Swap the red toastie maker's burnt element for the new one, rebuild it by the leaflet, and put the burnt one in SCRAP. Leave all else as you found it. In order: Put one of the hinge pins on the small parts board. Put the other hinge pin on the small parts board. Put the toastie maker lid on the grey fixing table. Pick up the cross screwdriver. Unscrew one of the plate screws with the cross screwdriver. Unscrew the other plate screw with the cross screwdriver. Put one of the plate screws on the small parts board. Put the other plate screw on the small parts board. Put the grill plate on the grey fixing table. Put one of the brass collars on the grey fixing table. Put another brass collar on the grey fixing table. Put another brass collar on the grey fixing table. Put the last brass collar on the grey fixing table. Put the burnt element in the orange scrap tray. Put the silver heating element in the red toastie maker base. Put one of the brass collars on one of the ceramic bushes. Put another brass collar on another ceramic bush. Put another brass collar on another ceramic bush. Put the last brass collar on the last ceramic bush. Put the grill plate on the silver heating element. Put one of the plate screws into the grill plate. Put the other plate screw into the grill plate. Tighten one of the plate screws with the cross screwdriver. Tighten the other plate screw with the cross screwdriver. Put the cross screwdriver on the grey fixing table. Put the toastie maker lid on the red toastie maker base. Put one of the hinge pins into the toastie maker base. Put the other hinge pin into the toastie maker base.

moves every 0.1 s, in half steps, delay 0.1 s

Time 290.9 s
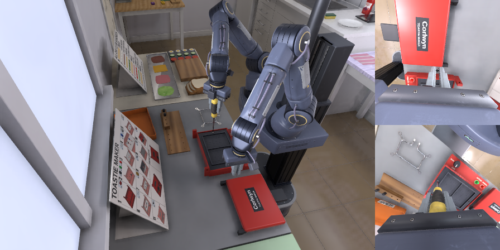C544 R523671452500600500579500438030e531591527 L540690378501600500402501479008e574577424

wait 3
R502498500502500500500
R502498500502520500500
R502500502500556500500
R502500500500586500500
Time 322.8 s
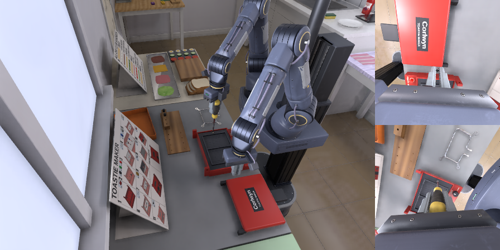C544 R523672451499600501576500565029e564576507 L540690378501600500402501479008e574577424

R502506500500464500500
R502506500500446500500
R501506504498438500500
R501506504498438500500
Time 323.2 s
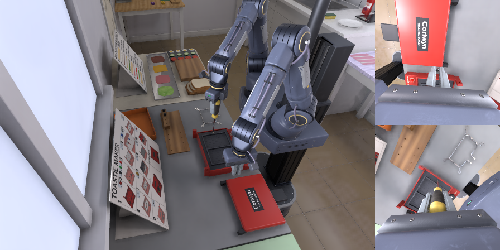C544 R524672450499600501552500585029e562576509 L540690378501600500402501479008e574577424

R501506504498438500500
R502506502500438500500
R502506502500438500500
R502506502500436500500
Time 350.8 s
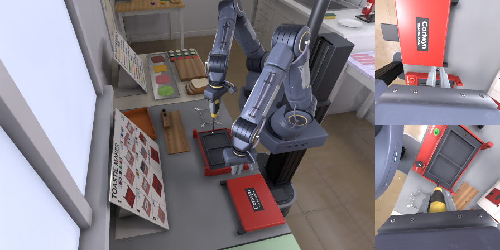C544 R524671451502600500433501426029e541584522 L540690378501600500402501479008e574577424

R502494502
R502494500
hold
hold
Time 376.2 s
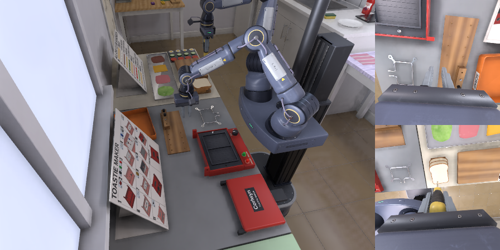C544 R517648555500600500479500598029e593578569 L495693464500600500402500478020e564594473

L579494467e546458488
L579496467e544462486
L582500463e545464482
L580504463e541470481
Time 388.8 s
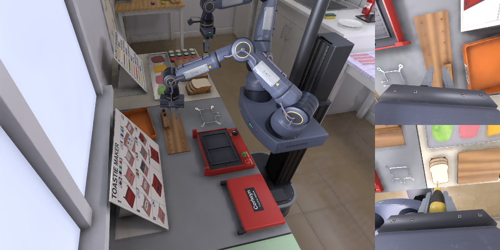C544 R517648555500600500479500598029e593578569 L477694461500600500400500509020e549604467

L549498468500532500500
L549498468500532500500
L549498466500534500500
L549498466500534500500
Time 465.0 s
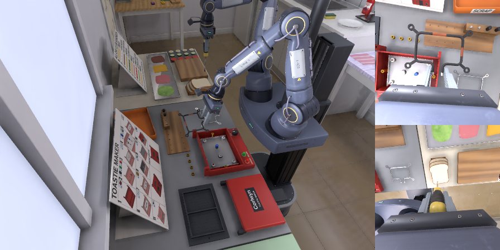C544 R517648555500600500479500598029e593578569 L509686453470595491474501597031e583576454

L446500537501498504500
L444500537501498504500
L444496537499498504500
L442494536499500504500
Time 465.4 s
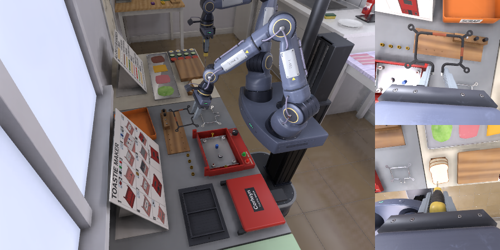C544 R517648555500600500479500598029e593578569 L497686461469595491473500596031e576581460

L440494536499500504500
L439498532499498504500
L437500530499498504500
L438502526499498506500
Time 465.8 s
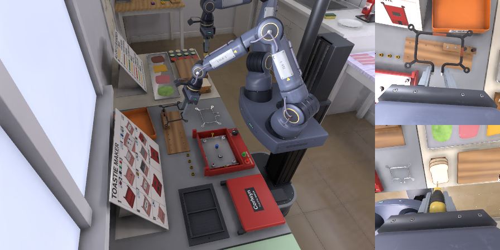C544 R517648555500600500479500598029e593578569 L484686468467594490472501596031e568587466

L434502523499498506500
L435504519499498506500
L433504515499498506500
L434506509499498506500
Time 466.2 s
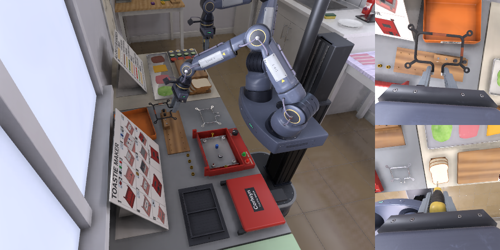C544 R517648555500600500479500598029e593578569 L470687472464593488470501596031e559596469

L435506505499498506500
L436508499499496506500
L434510497499496506500
L432510495499498506500
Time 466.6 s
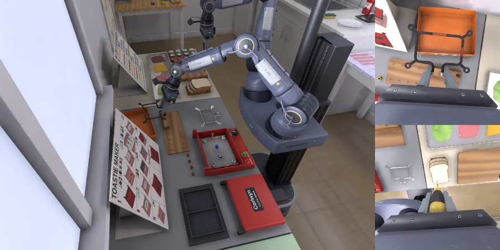C544 R517648555500600500479500598029e593578569 L456690473462591487468501595031e550605470

L432510493499498506500
L434512493499498508500
L436518495499498508500
L442528496499498506500
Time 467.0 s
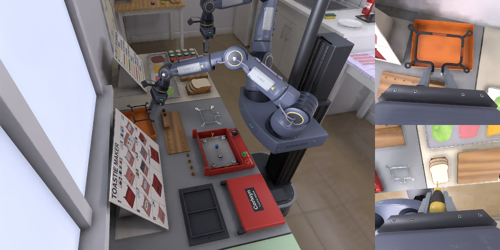C544 R517648555500600500479500598029e593578570 L442693472459590485467500594031e541618468

L450540495499498504500
L467554493499498504500
L482560496
L494558499
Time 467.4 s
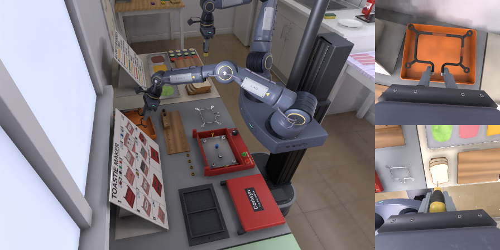C544 R517648555500600500479500598029e593578570 L434704471457589484465500594031e534632466

L500550500
L502534500
L504522499
L502508498
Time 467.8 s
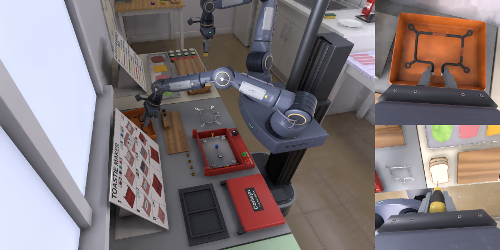C544 R517648555500600500479500598029e593578570 L434712471457589484465500594031e533637466

hold
hold
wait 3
L504496499
hold
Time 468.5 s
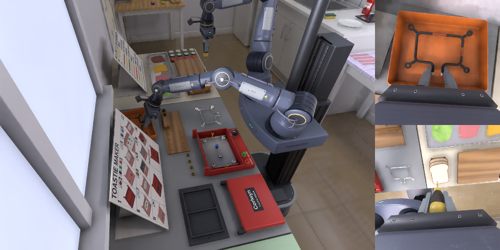C544 R517648555500600500479500598029e593578570 L434713471457589484465500594031e533637466

hold
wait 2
L502498498
L502502498
L502504498
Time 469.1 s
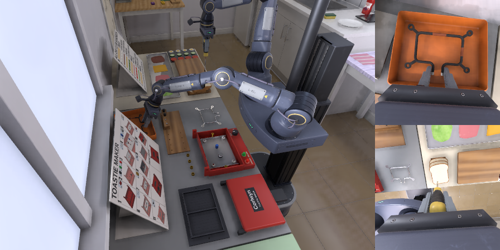C544 R517648555500600500479500598029e593578570 L434713471457589484465500594031e533637466

L502506498
L502508498
L502510498
L502510498
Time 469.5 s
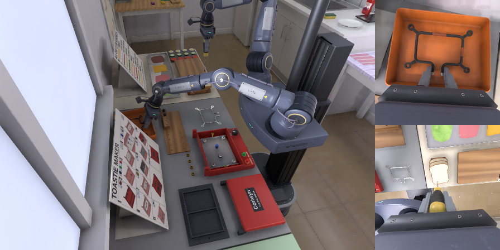C544 R517648555500600500479500598029e593578570 L434715471457589484465500594031e533638466

L502508498
L502498498
hold
hold
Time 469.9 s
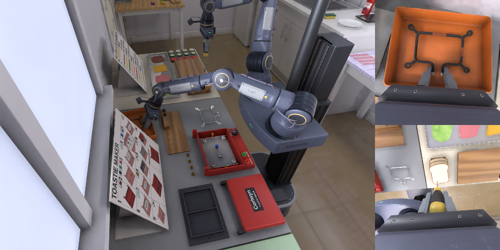C544 R517648555500600500479500598029e593578569 L434715471457589484465500594031e533639466

hold
hold
hold
L502498498500500500515
L502498498500500500513
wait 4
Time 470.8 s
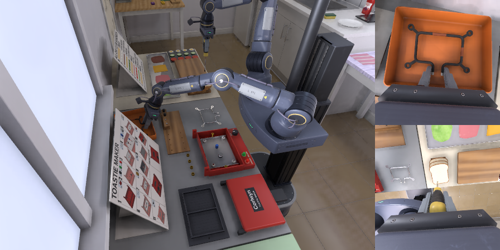C544 R517648555500600500479500598029e593578570 L434715471457589484465500594042e533639466

hold
hold
L504486499
L506474499
L506464499
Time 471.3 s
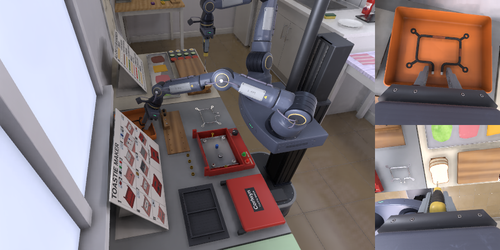C544 R517648555500600500479500598029e593578569 L434714471457589484465500594044e533637466

L508468499
L504478501
L504492501
hold
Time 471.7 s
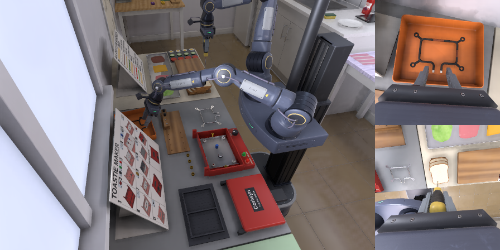C544 R517648555500600500479500598029e593578569 L435709472457589484465500594044e534634466

hold
L504490499500500500540
L508480499500500500540
L514462502500500500540
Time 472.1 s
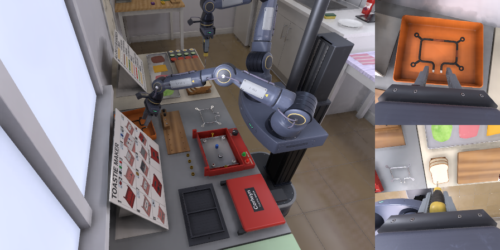C544 R517648555500600500479500598029e593578569 L435707471457589484465500594044e535632466

L522448503500500500540
L535446509502494498540
L547460513505486497535
L550476515506476497500
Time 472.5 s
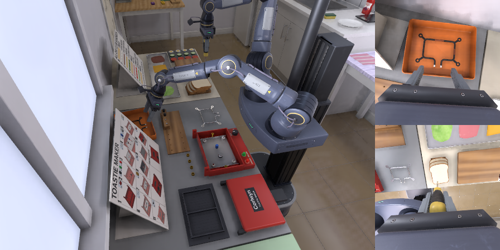C544 R517648555500600500479500598029e593578569 L442698473459590484461499592083e540622469

L550486515509472495500
L552494515509470493500
L554498516511468493500
L556498518511468495500
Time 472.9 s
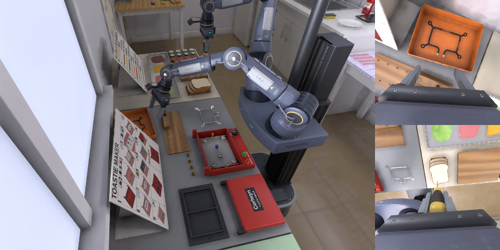C544 R517648555500600500479500598029e593578569 L452696477466592482443495582090e545616474

L556500518509468495500
L558498520509468493500
L556498518511470493500
L556496518511470493500
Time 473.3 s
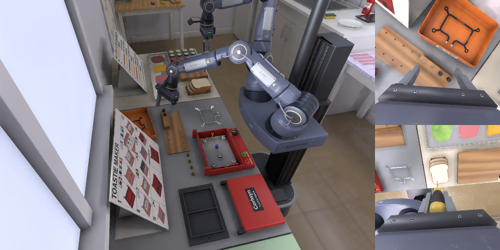C544 R517648555500600500479500598029e593578569 L463696481473595481426492567090e551612478

L556498520511470493500
L556498520509470495500
L556498518509468495500
L558498518509468493500
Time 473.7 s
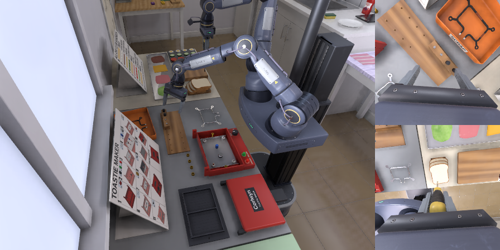C544 R517648555500600500479500598029e593578569 L474696485481597483413491548090e556608481

L558498518511468493500
L558500522511470493500e528486516
L556500522511470493500
L558500522511468493500
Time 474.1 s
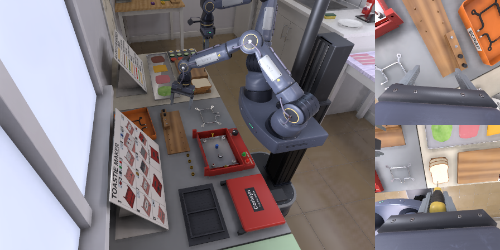C544 R517648555500600500479500598029e593578569 L485696490489599487404492527090e562605484

L556500520509468495500
L558498522509470495500
L558498522511470493500
L556496522511470493500
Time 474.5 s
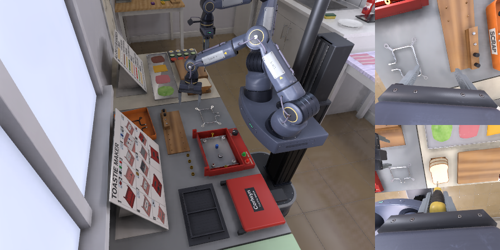C544 R517648555500600500479500598029e593578569 L497696494495600492400495505090e568601485

L554498522511468493500
L550504517509470495500
L548514517509472495500
L553530513506482497500
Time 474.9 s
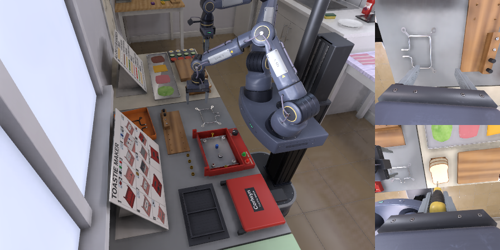C544 R517648555500600500479500598029e593578569 L507698499499600498401499483090e573598486

L555546512
L551552509
L541550508500500500500
L527538506
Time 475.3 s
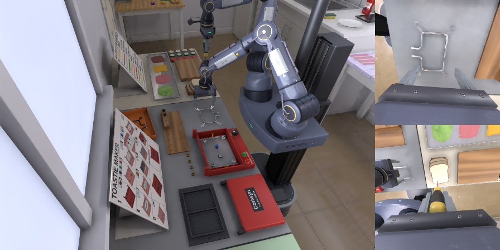C544 R517648555500600500479500598029e593578569 L516708501500600500402500480090e576599489

L520524505
L510508501
hold
L502500498
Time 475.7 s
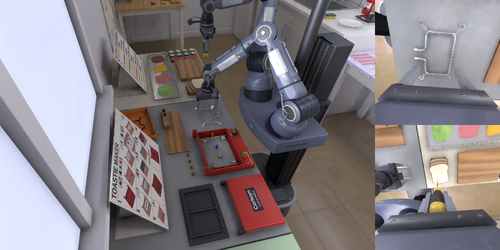C544 R517648555500600500479500598029e593578569 L519711502500600500402500480090e577600490

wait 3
L502498500
hold
L502502502
L500506502
L500510502
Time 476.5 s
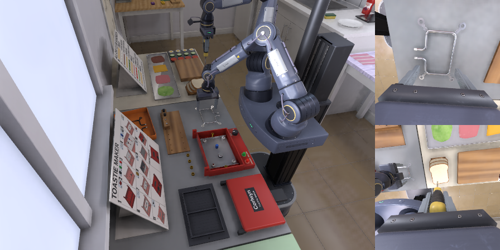C544 R517648555500600500479500598029e593578569 L518712502500600500402500480090e576601491

L500512500
L500512500e497512508
L500510500e497512508
L500510500e495510505
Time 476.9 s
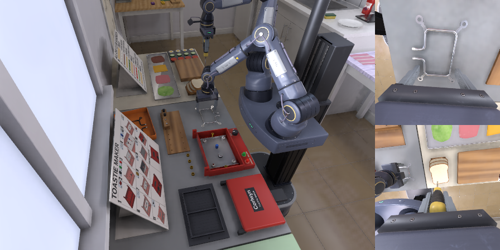C544 R517648555500600500479500598029e593578569 L518714502500600500402500479090e575603492

L502510498e494508503
L502510498e495508503
L502508498e495506503
L502504498e496504501
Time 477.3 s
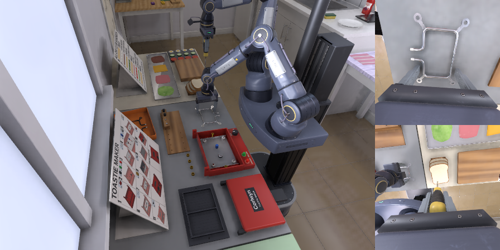C544 R517648555500600500479500598029e593578569 L518717503500600500402500480090e574604492

Le498502500
hold
hold
hold
L502500498500500500460
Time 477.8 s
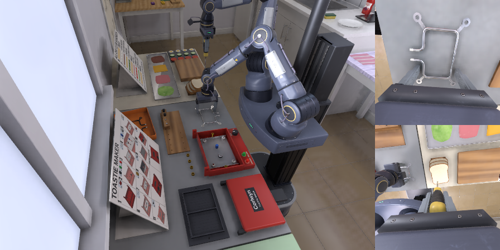C544 R517648555500600500479500598029e593578569 L518717502500600500402500480090e574604492

L502500498500500500460
L502498498500500500460
hold
L502498498500500500490
L502498498500500500490
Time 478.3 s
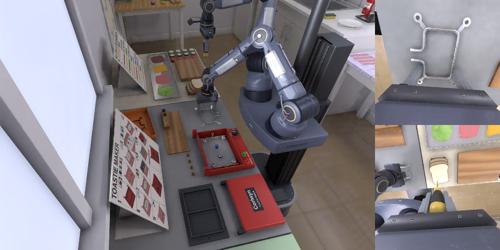C544 R517648555500600500479500598029e593578569 L518717502500600500402500480077e574604492

L502498498500500500490
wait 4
L502496498
L502492498
L502486498
L502482498
L502478498
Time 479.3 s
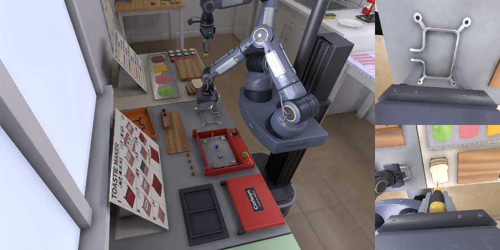C544 R517648555500600500479500598029e593578569 L518715502500600500402500480077e575603492

L502476498
L502476498
L502478500
L500484500
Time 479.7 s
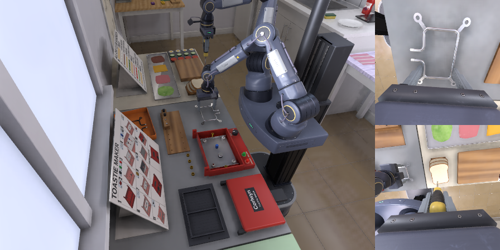C544 R517648555500600500479500598029e593578569 L518711502500600500402500480077e577601491

L500490500
L500494498
L502496498
hold
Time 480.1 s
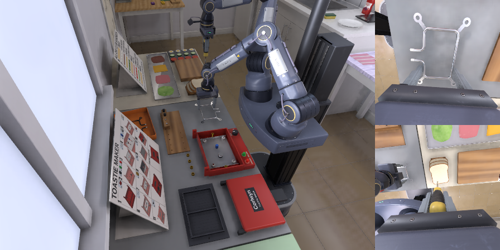C544 R517648555500600500479500598029e593578569 L518709502500600500402500480077e577600490

hold
hold
L503492496
L501484492
L502470484
